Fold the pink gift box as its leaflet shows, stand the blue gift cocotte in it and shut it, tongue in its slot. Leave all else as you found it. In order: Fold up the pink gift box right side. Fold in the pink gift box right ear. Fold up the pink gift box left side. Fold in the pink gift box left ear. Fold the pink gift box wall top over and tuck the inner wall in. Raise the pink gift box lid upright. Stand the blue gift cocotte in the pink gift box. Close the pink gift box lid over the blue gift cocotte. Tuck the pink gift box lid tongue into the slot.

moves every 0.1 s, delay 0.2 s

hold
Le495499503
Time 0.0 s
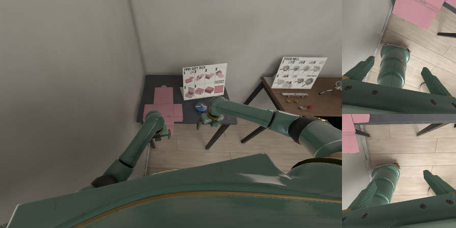C556 R557662332499600500598501518110e607583287 L482664313499600499598501518110e447612249

Le488498507
Le485498509
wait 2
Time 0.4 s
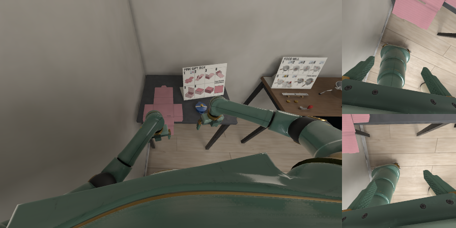C556 R557662332499600500598501518110e607583287 L482664313499600499598501517110e445611251

R500499499 L500499499
hold
hold
hold
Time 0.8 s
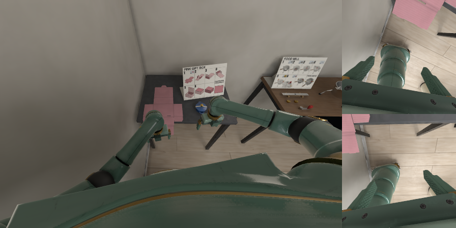C556 R557662332499600500598501518110e607583287 L482664313499600499598501517110e443611252

B502497502
B505491506
B509483512
B514475518
B519468523
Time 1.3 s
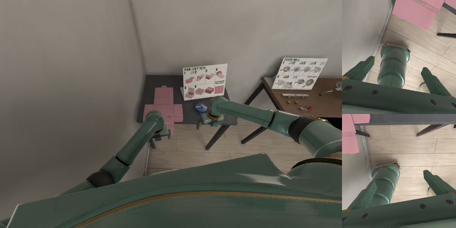C556 R558661332499600500598501518110e608583288 L482664313499600500598501517110e444611253

B523462527
B526457531
B529453534
B530451536
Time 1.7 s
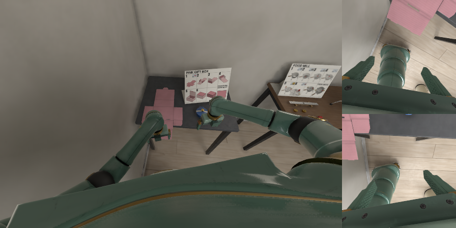C556 R557662332499600500598501518110e607583287 L482664313499600499598501517110e443611252

B531449537
B531448537
B530450536
B529453534
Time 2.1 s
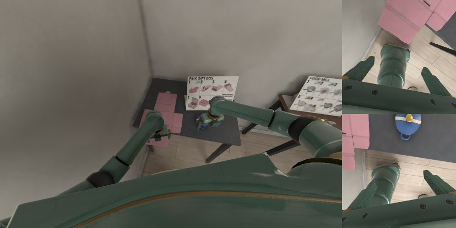C556 R557662332499600500598501518110e607583287 L482664313499600499598501517110e443611252

B526457531
B523461528
B519467523
B515475518
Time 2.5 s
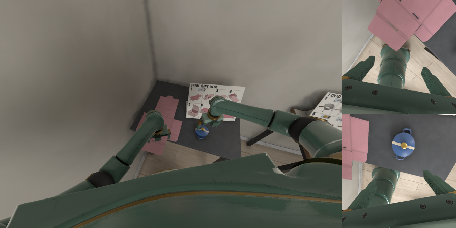C556 R557662332499600500598501518110e607583287 L482664313499600499598501517110e442611252

B510482513
B505490507
hold
hold
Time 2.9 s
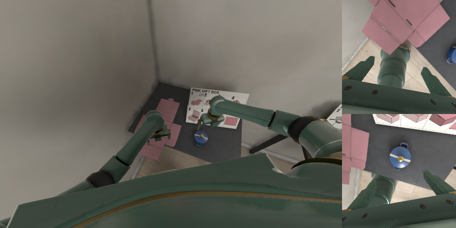C556 R557662332499600500598501518110e606583286 L482664313499600499598501517110e442611251

hold
hold
hold
hold
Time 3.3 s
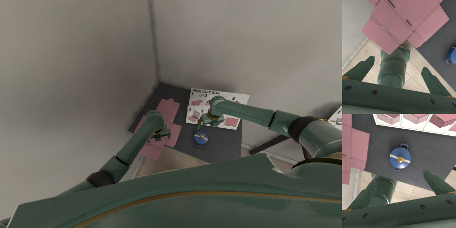C556 R557661332499600500598501518110e608583287 L482664313499600499598501517110e443611252

hold
hold
R500501500 L500502500
R500507500e500508500 L500507500e500508500
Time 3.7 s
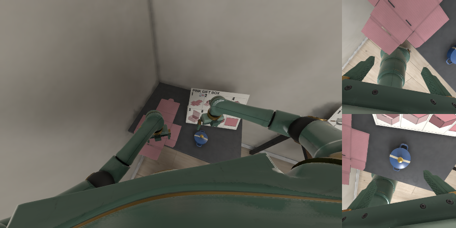C556 R557662332499600500598501518110e607583287 L482664313499600499598501517110e443611252

R500515500e500517499 L500515500e500517500
R500522499e500523499 L500522499e500522500
R500526500e498524499 L500526500e499521500
R500525500e498523499 L499525500e499520500
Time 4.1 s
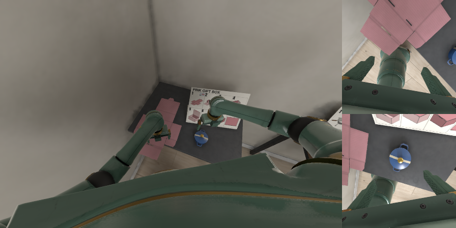C556 R557662332499600500598501518110e607583287 L482664313499600499598501517110e443611252

R500521499e500521500 L500521500e500520500
R500519499e500520500 L500519499e500521500
R500520500e500521500 L500519499e500521500
R500519500e500521500 L500519500e500521500
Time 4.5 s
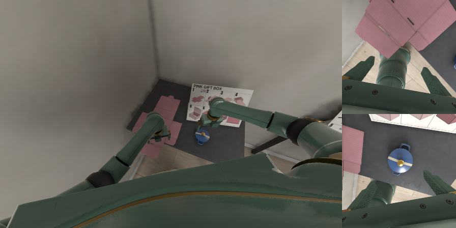C556 R557663332499600500598501518110e607585286 L482666313499600499598501518110e443612252

R500519499e501520500 L500519500e500521500
R500515499e502518500 L500514500e501521500
R500507500e502512500 L500507500e501514500
hold
